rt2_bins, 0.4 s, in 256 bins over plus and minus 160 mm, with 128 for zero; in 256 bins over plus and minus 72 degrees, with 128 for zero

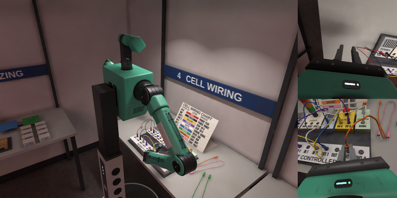R 214 -201 84, 79 22 -57, 27 -96 0, 12. L 443 449 192, 0 0 -100, 0 -100 0, 27. Base. Camera -509 -1103 1089, 50 76 -42, 83 -55 -1

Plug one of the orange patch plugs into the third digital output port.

0 128 129 120 128 128 128 254 128 128 128 128 128 128 193 128 128 128
